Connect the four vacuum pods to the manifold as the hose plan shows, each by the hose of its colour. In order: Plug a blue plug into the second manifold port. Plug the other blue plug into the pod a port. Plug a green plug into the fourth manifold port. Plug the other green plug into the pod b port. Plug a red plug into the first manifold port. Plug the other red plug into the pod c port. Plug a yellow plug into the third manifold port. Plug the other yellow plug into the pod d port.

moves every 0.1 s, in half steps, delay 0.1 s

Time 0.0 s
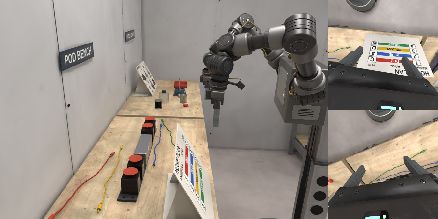C519 R564615646500600501477500403110e614514676 L552599508500600500478500402110e610514485

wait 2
R500500502500504500500
R497498507500510500500
R496498511498518500500
R495498515498526502500
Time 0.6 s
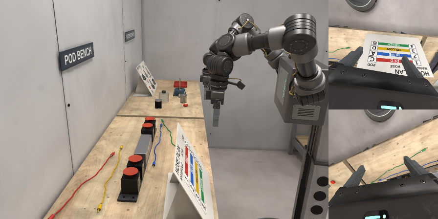C519 R563615646500600500472500404110e614514676 L552599508500600500478500402110e610514485

R494498520498532502500
R493498522498538502500
R494498526498544502500
R493498530498552500500e503502524
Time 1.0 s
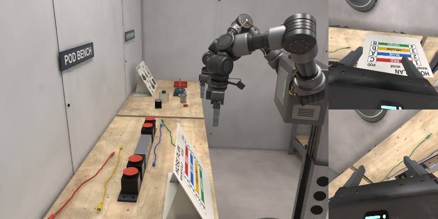C519 R562615651498600499449499414110e614515681 L552599508500600500478500402110e610514485

R492498535496558501500
R492498539497562503500
R493498543497568503500
R492500547496574501500e507508537
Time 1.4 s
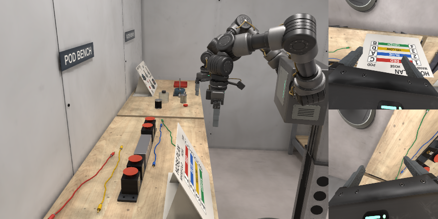C519 R560614659496600498417496444110e615516688 L552599508500600500478500402110e610514485

R493500551496578501500
R496502554496582501500
R498504556494586501500e511512547
R499504560494590499500
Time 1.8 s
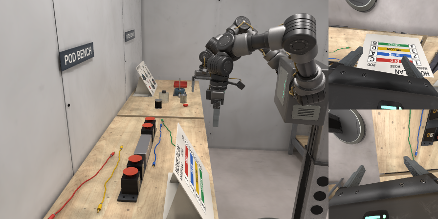C519 R559614670494600497400494501110e617519697 L552599508500600500478500402110e610514485

R502504561494592499500
R504508563494594499500e515518548
R506510564493596497500
R509510566493596497500
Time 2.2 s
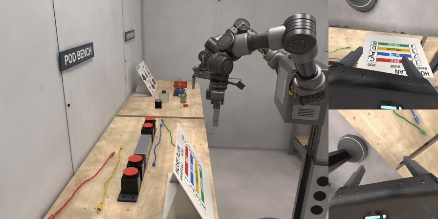C519 R560616683493600497424497565110e619522707 L552599508500600500478500402110e610514485

R513512567493596497500e519518547
R515514566495596497500
R519514563495596497500
R521516563495596497500
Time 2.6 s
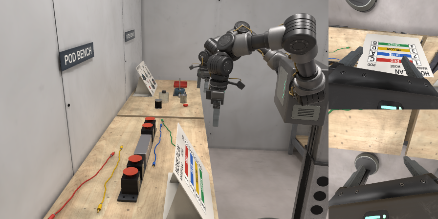C519 R563619697493600497485502599110e623526717 L552599508500600500478500402110e610514485

R523516563495594497500e522520540
R522516561495590497500
R526518558497588497500
R527518555497584495500
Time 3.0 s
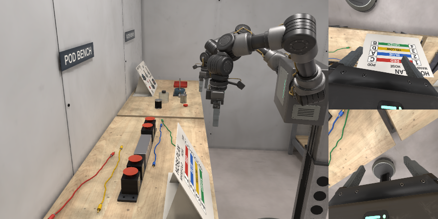C519 R568622710493600498551505586110e628532727 L552599508500600500478500402110e610514485

R528518551497582495500e521518530
R527516547497576497500
R529516545499570496500
R528516541499566496500
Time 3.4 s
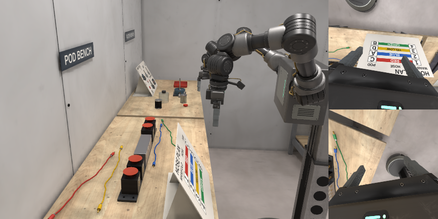C519 R573626721496600499590505543110e633536734 L552599508500600500478500402110e610514485

R526516535499560496500
R524514532499552496500
R521512528500546498500e515508513
R517510523502540498500
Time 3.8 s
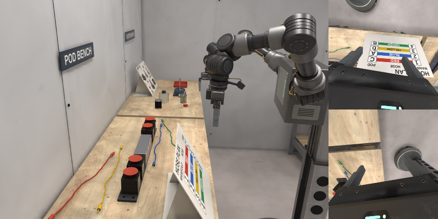C519 R579629728498600499600502502110e637541739 L552599508500600500478500402110e610514485

R517508519502534498500
R514506515500528498500
R511504512500520498500
R508504508500512498500
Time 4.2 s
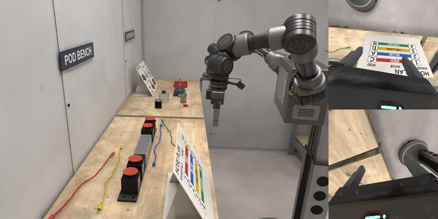C519 R582631732499600500597501478110e640542742 L552599508500600500478500402110e610514485

R503502503500506500500
hold
hold
hold
hold
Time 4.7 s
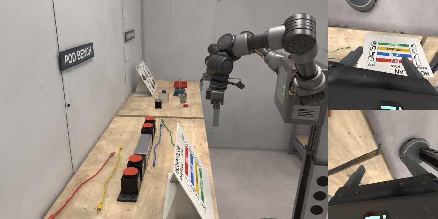C519 R582631732499600500596501474110e640543742 L552599508500600500478500402110e610514485

hold
L502498500
L502496498504500501500
L501494496507498505500
L503490493510498506500
L503488493512500506500
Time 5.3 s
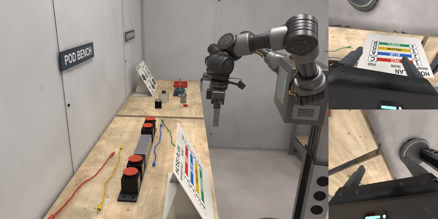C519 R582631733499600500596501474110e640543742 L552598508499600502479502402110e612515483

L503486493516500507500
L503486493518498508500e533514464
L505484495521498510500
L505482495523500511500
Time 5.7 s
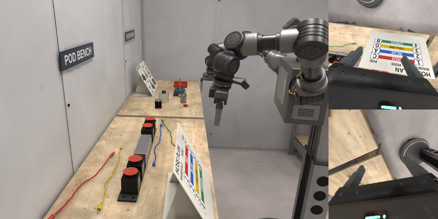C519 R582631732499600500596501474110e640543742 L553596506495599511479510403110e618518476

L503482497525502513500e542534451
L502480500528504514500
L503480503530504516500
L502478510535506517500e539560448
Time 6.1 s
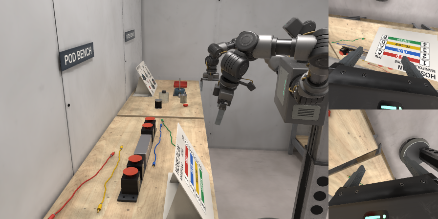C519 R582631732499600500596501474110e640543742 L553592505486595528477525406110e626525466

L501476514535508517500
L499472521537512520500
L498470527538514522500e523586456
L497468533540516524500
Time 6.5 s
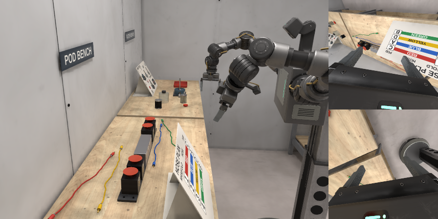C519 R582631732499600500596501474110e640543742 L554586508476580555466546418110e634540455

L497466540540518524500e503596469
L494472545540520524500
L491478549540522522500e475602487
L489480560539524520500
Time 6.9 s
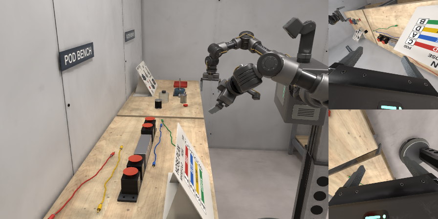C519 R582631732499600500597501474110e640543742 L553579516473556578447560439110e634560448

R500500500 L489474570537526520500e446596508
L490474580535528519500e429592520
L485494594530530514500e411584535
L479522607524532505500e402570549
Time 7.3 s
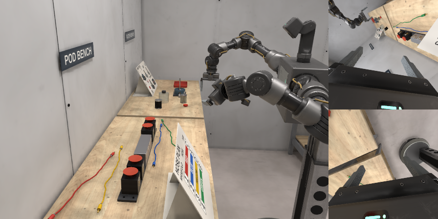C519 R582631732499600500597501474110e640542742 L551575530484528594429564469110e623580450

L481532621516534500500e397552561
L488530636510534500500e395534571
L502524645505536503500e393516580
L516520652501538506500e395496588
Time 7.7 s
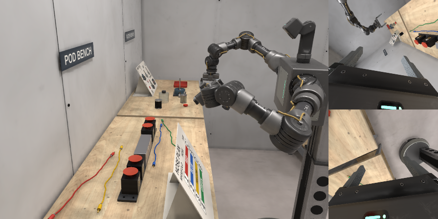C519 R582631732499600500596500474110e640543742 L547580556508516598424565496110e601592462

L529518653494538508500e399478597
L538516649488538511500e405460604
L547518641483538514500e416442608
L550522630479536517500e430428608
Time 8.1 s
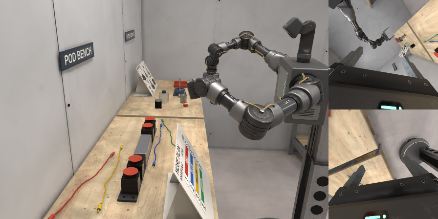C519 R582631732499600500596501474110e640543742 L552583584532518593422561514110e579588483

L553528615476534520500e443416608
L551532597472530523500e459408606
L547536581469526526500e472400603
L539540563467524528500e486398600
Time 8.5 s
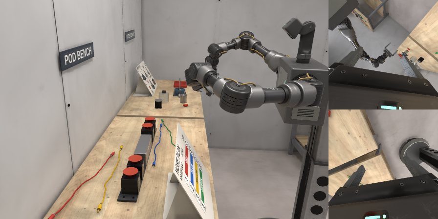C519 R582631732499600500596501474110e640543742 L564590614553541575420553527110e567571506

L527540547466522530500e498396599
L515540531466518532500e511400592
L504536519466516532500e522400587
L491530506468512532500e531406581
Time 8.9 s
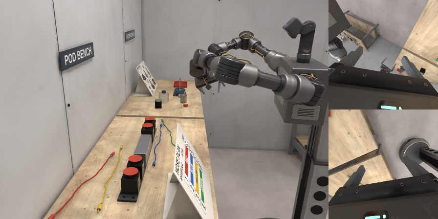C519 R582631732499600500596501474110e640543742 L570598625551568553414542530110e566550527

L481524496469510534500
L475516487469508534500e543420570
L469508482470504531500e548424565
L465500479472502531500
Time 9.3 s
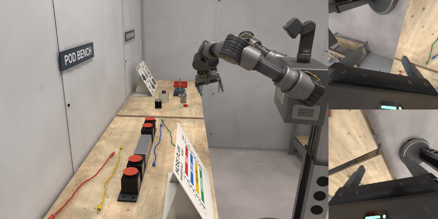C519 R583631732499600500596501474110e640543742 L567604625536588531408528529110e573532544

L462494476476502528500e547442553
L461488474479502525500
L463484474481500525500e544456541
L468484477483500522500
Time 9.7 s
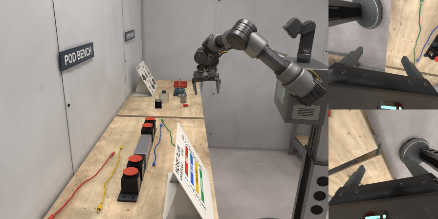C519 R583631732499600500596501474110e640543742 L559603620518597514404513526110e583519555

L473482480484500520500
L478482483487500515500e530476524
L482484486492500510500
L487488489494500508500
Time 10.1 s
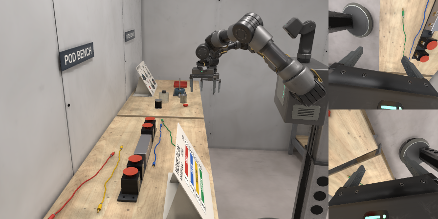C519 R583631732499600500596501474110e640543742 L553599615503600503403503525110e590513561

L492496494
L498498498498500502500
hold
hold
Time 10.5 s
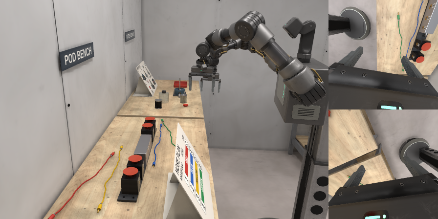C519 R582631732499600500596501474110e640543742 L551598614500600500403500525110e592511563

hold
B500500501
B500500507
B500500520
L499500496 B500500535
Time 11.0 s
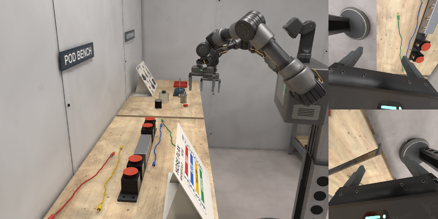C519 R582631732499600500597501474110e639543742 L551598613500600499403500525110e592511562

R497498495 B500500548
R495498493 L496500490502498500500 B500500558
B500500566
R500498496 B500500571
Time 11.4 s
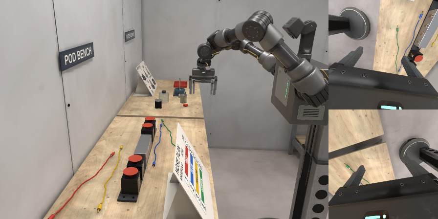C519 R564631716499600499599501488110e620543734 L550598594500600500401500511110e598511549

L502500500 B500500572
B500500571
B500500566
B500500559
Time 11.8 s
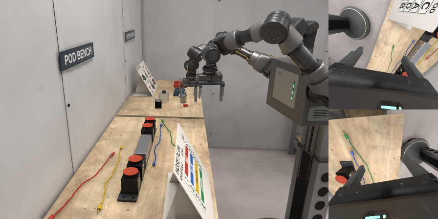C519 R541631686500600500600500510110e592543716 L554598564500600500401500488110e611511530

B500500549
B500500537
R501500504 L500498506 B500500524
R502502507
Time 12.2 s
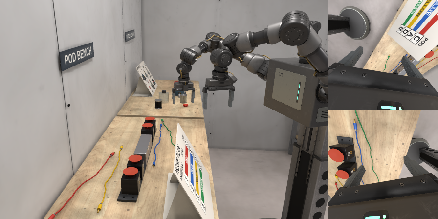C519 R530631662500600500597500525110e575543700 L561598544500600500404500473110e622511520

R502502507 L500500506 B506500501
B518500499
B530500500
B540500500
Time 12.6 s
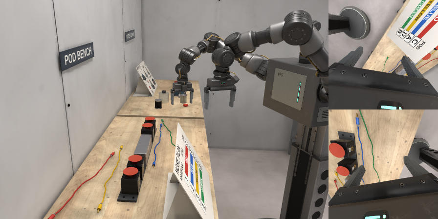C519 R527630660499600499596501527110e570543697 L560597542499600500404499472110e620511518

B550500500
B557500500
B560500501
B561500501
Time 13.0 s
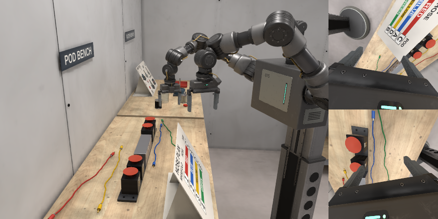C519 R506631653499600500596501527110e550543691 L539598535500600500404500472110e601512511

B560500500
B556500500
B549500501
B540500501
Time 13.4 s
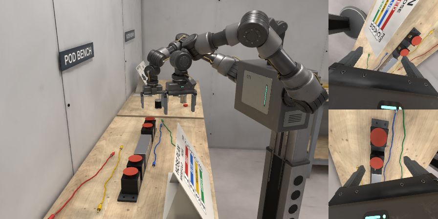C519 R481631644500600499596500527110e526543683 L514598527500600500404500471110e576512503

B529500500
B517500500
B506500498
B500500487
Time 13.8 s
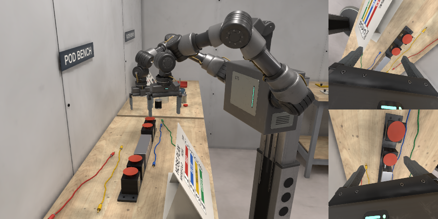C519 R467632640500600500596500527110e513543678 L501598522500600500404500471110e563512499

B499500471
R503498505 L501498504 B500500455
R498502508 L496500507498502499500 B500500443
B500500435
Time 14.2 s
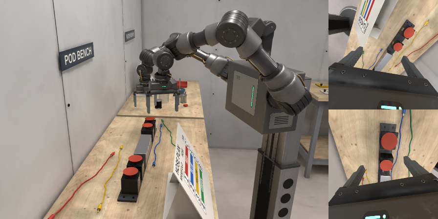C519 R474631652499600500598501519110e521543687 L498598532499600500402500479110e557512504

B500500433
L504498501 B500500437
R504496496 B499500444
B499500455
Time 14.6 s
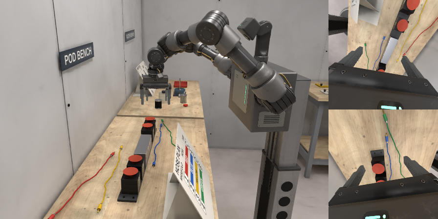C519 R491631682500600499600500500110e544543706 L491598560500600499400500499110e544512520

B500500470
R496500496 L498500496 B501500487
R494500494 L496500494
L498500492
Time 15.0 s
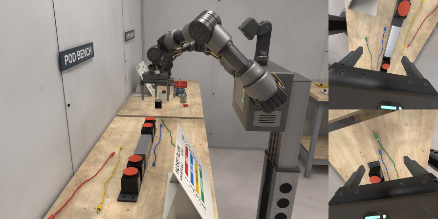C519 R502631695499600499599501490110e557543713 L490598573500600499400500509110e539512528

hold
hold
hold
hold
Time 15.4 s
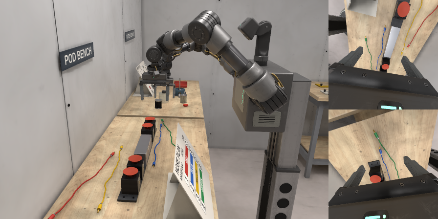C519 R501631693499600500599501490110e557543713 L490598571500600500400500509110e539511528

hold
R500500498
hold
hold
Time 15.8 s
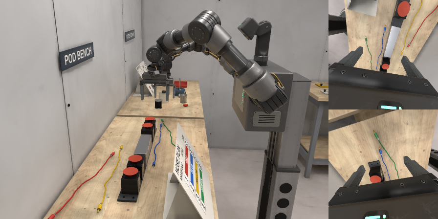C519 R501631694499600500600500490110e557543713 L489598572500600499400500509110e539511528

R500504500500500500460 L500508500500500500460
R496512500500500500460 L500520500500500500460
R496516498500500500460 L500530498500500500460e477522487
R496518496500500500460e494518504 L498536494e469530480
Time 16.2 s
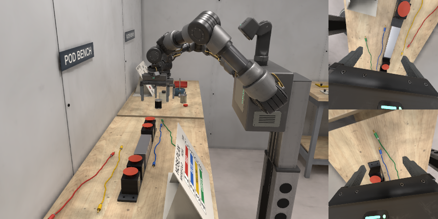C519 R501632694499600500599501490097e556543713 L490600572500600499400500509109e538512527

R496520494500500500460 L497540490500500500460
R498522496500500500460 L500540492500500500460
R498524496e492522502 L502544494500498502460
R498528498 L500550494500498502460
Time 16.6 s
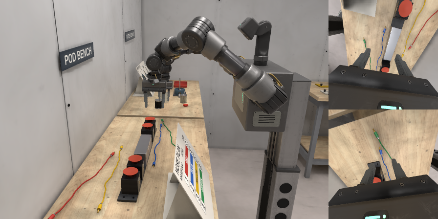C519 R500637693500600500600500490040e554547713 L489608570500600500400500509070e532518524

R496530498 L500556492500500500462
R494528496500498500500 L497558490500500500500
R494530492 L499560488e467546480
R494532492e488532501 L499562490500500502500
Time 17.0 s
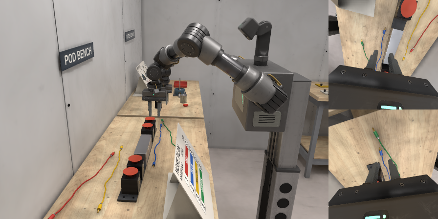C519 R499643692500600500600500491029e552551713 L489619569499600499400499508028e528524522

R496534492 L499560490
R498534494 L499558490500498502500
R498532494 L501560490
R496532496 L499562490e475550487
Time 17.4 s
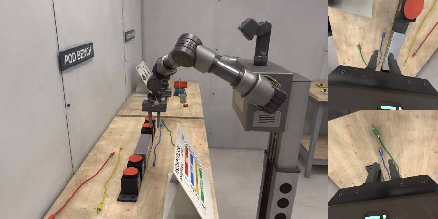C519 R498650691500600500600500491029e550557713 L489632567498600500400498508028e522533520

R494532496 L497562490e473558486
R494532496500498500500 L497566490
R496530496e492526498 L498562492500498502500
R500530498 L502558492
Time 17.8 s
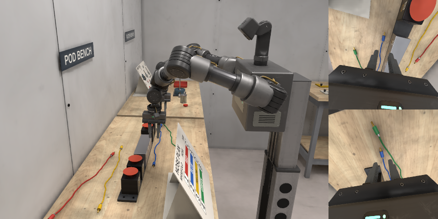C519 R497656690500600500600500491029e548561712 L488644565498600500400498507028e516545517

R500528500e496530502 L504554494e485546491
R500526498 L502552494
R496524496 L500548492e489546491
R494522494 L500544492500500502500
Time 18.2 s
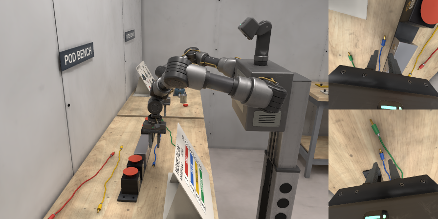C519 R497663690500600500600500492029e547567712 L489658563497600500400497507028e513554516

R496520496 L502538494
R498518498 L502534496
R498516498 L500530498
R498512498 L502526498
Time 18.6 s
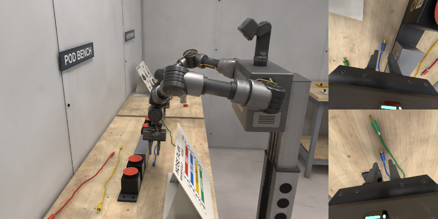C519 R496668689500600500600500492029e545570711 L488667562496600500400496507028e512562516

L500516496
R500502498
hold
hold
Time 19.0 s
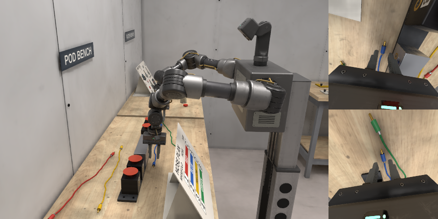C519 R495669689500600500600500492029e544571710 L488670561496600500400496507028e511564516

hold
R500504500 L500502502
R500506498500498500500 L502504502
R502510498 L502508500
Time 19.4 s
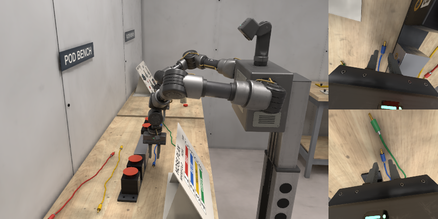C519 R495669689500600500600500492029e544571710 L488670561496600500400496507028e511565516

R502510500 L500510500
R502510500 L500510500
R500512500 L500510500
R500512500 L500510500
